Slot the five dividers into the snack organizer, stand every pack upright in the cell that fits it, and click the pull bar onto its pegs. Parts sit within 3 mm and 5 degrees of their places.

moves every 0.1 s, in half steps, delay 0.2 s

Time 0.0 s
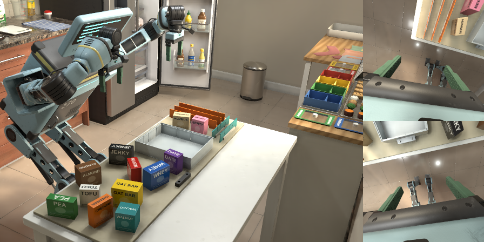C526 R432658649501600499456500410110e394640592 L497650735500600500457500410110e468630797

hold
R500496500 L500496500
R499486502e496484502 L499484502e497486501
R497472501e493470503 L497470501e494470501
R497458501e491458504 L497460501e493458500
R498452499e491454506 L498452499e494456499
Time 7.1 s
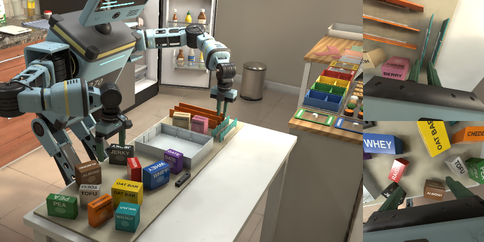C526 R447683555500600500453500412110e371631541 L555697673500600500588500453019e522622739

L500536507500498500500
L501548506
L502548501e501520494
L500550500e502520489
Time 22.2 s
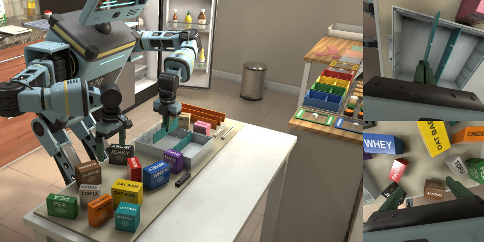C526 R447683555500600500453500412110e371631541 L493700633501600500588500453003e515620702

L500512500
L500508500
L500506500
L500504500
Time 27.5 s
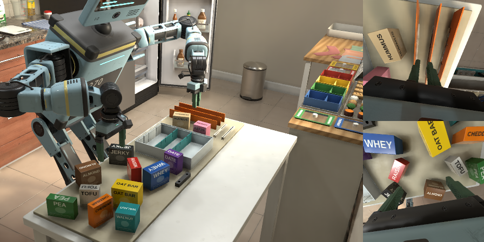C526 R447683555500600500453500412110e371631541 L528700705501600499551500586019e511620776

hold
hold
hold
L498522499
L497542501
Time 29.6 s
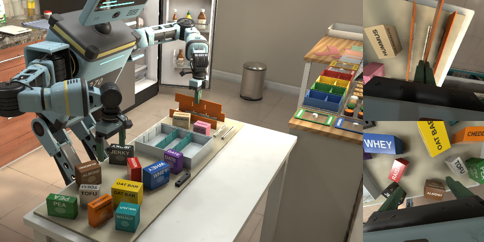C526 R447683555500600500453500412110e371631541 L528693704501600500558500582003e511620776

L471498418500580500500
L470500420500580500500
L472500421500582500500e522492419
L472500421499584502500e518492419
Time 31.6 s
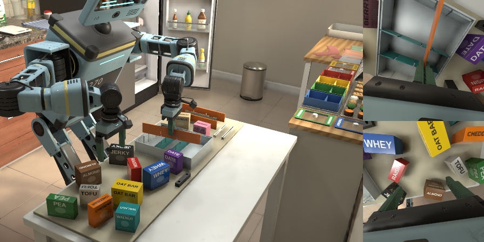C526 R447683554500600500453500412110e371630541 L497699619500600501459501409003e510628692

hold
hold
L502502497499500502500
L503504495
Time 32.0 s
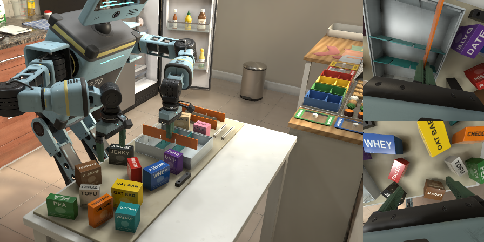C526 R447683555500600500453500412110e371630541 L497699618501600501453501412003e510628691

L502508497501500503500
L501510498
L500510500
L500508500
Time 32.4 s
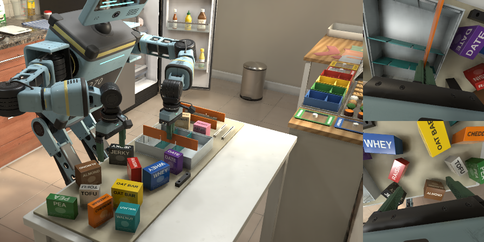C526 R447683555500600500453500412110e371630541 L497701617499600501453500412003e509630691

L502508501
hold
L502504504
hold
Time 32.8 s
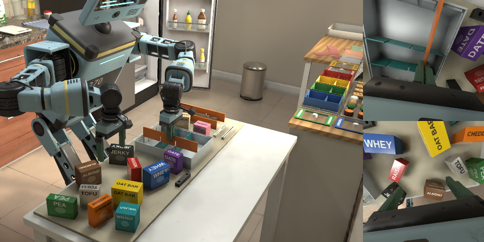C526 R447683555500600500453500412110e371630541 L497702617500600500453500412003e509630691

L502502504
L502502504
L502504504
L502502501500500500500
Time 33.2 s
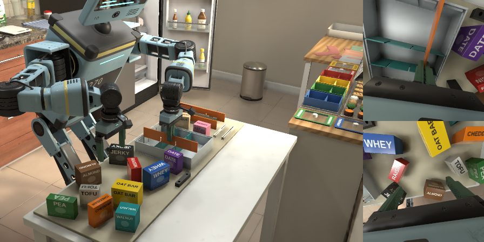C526 R447683555500600500453500412110e371630541 L497702617500600500453500412003e510631691

L500502500
hold
L500504500
L500506500
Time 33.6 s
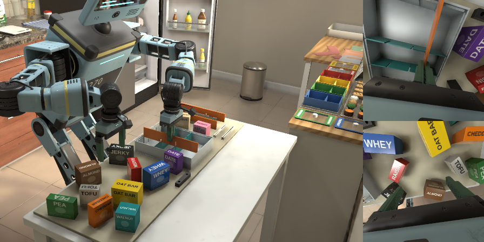C526 R447683555500600500453500412110e371630541 L498703617499600500453500412003e510631691

hold
hold
hold
L501508498
L499516497
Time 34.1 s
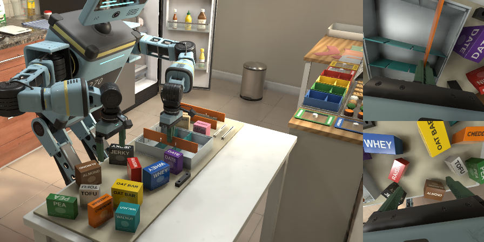C526 R447683555500600500453500412110e371630541 L497704617499600500453500412003e510631691

L499524497
L500526500
L500528500
L500526500
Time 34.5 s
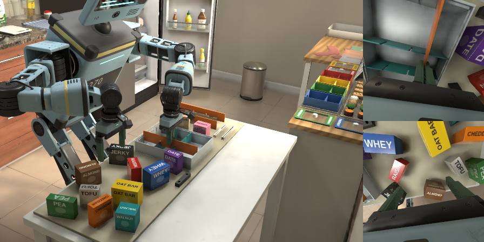C526 R447683555500600500453500412110e371630541 L497708617500600500453500412003e509634691

L501520498
L501514498
L500510500
L500508500
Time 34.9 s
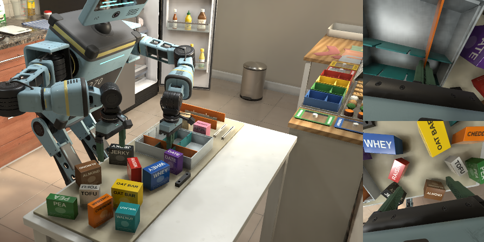C526 R447683555500600500453500412110e371630541 L497713617500600500453500412003e509637690

hold
hold
L501502498500500500516
hold
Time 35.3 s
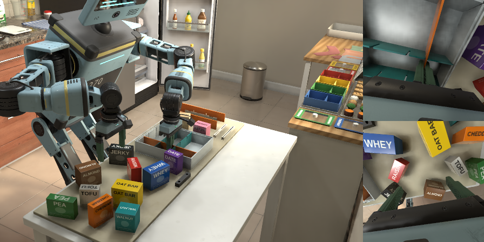C526 R447683555500600500453500412110e371630541 L497714617500600500453500412003e509637690

hold
hold
L497494501
L497472501
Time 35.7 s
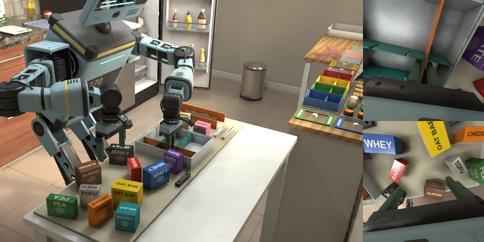C526 R447683555500600500453500412110e371630541 L498714617500600500453500412019e509637690

L500446500
L503422502
L505412510
L516434546
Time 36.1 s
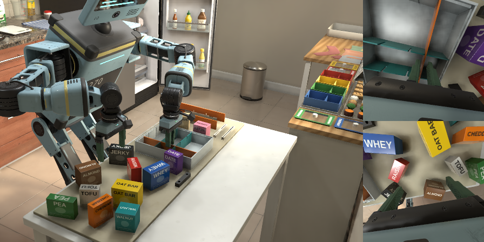C526 R447683555500600500453500412110e371630541 L497704617500600500453500412019e510631691

L527466585e541468582
L537488610e544478603
L538496616e539486612
L538500616500500500500e530486615
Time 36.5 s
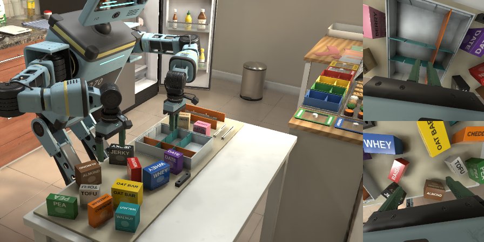C526 R447683555500600500453500412110e371631541 L503694633500600500453500412019e517624707

L537504618
L540500617
L540504617
L538504616501500498500
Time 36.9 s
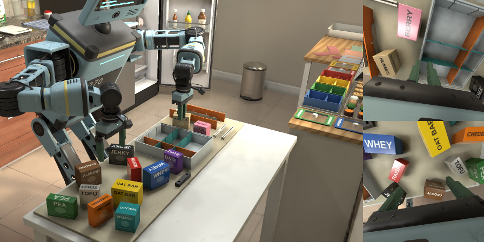C526 R447683555500600500453500412110e371631541 L511694658500600500453500412019e522623733

L537508615e485502618
L537516610e478506607
L535524602e474514599
L526524582e475514578
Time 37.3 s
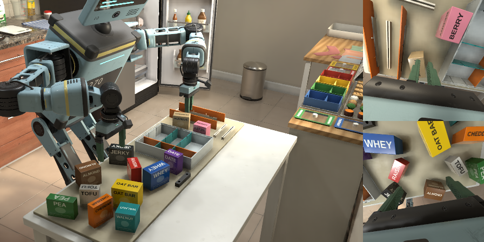C526 R447683555500600500453500412110e371630541 L519696683501600499453500412019e519624758

L518516558
L507510530
hold
hold
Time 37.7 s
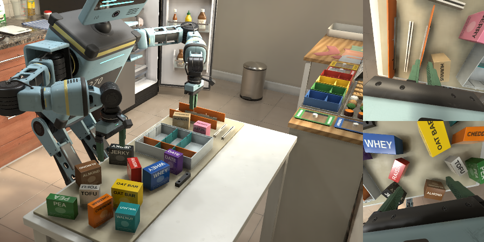C526 R447683555500600500453500412110e371630542 L523700696500600500453500412019e514626771

hold
hold
hold
L503516499
L503532499
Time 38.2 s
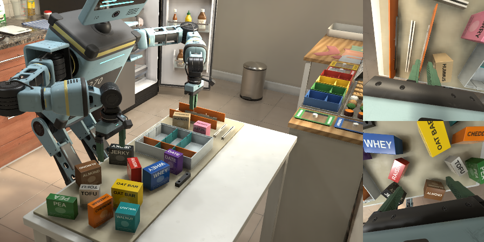C526 R447683555500600500453500412110e371630542 L523699696500600500453500412019e514626771

L501542498
L500544500
L500544500
L500540500
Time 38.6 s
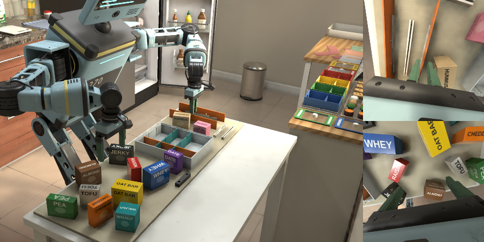C526 R447683555500600500453500412110e371630542 L523706696500600500453500412019e515629769

L500530500
L500518500500500500482
L500508500
hold
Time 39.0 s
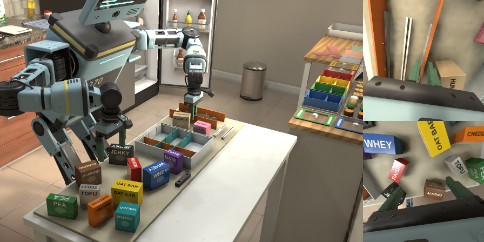C526 R447683555500600500453500412110e371630542 L523714696500600500453500412017e516633768

hold
L500496500
L500474500e499486506
L500448500e496474510
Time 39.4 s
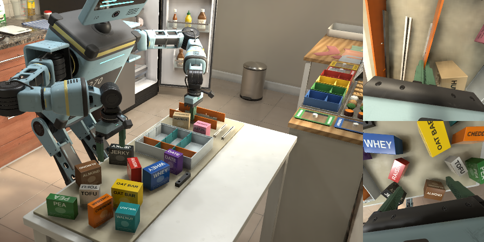C526 R447683555500600500453500412110e371630542 L523714696500600500453500412003e516633768

L498424499e494466513
L499412494e495462508
L493416474e504462486
L485428448
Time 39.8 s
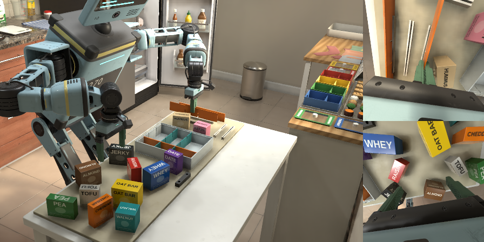C526 R447683555500600500453500412110e371631541 L523700696500600500453500412003e515626770

L474458420
L466482399
L464498392
L465502391e516490387
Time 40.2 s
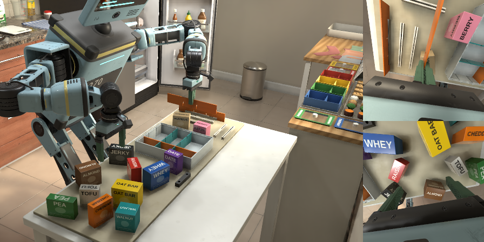C526 R447683555500600500453500412110e371631541 L519689683500600501453501412003e518621761

L466508389
L465516391
L465524391
L468528393
